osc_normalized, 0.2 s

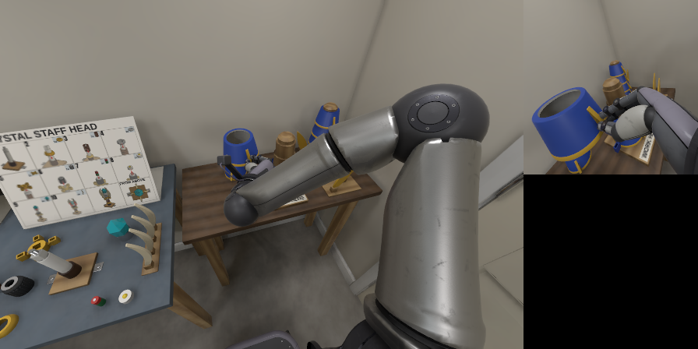R 527 -99 264, 90 20 -39, 22 -97 2, 1, tips 12 30 104, 20 44 106, 5 45 105, -9 36 47. Base. Head -15 46. Camera 129 -22 628, 67 -18 -72, -26 -97 0

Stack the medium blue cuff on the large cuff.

[0.013, -0.087, 0.073, -0.001, -0.005, -0.056, 1.00, 0.000, 0.000, 0.000, 0.000, 0.000, 0.000, 0.000, 0.000, 0.000, 0.000, 0.000, 0.000, 0.000, 0.000, 0.000, 0.000, 0.000]
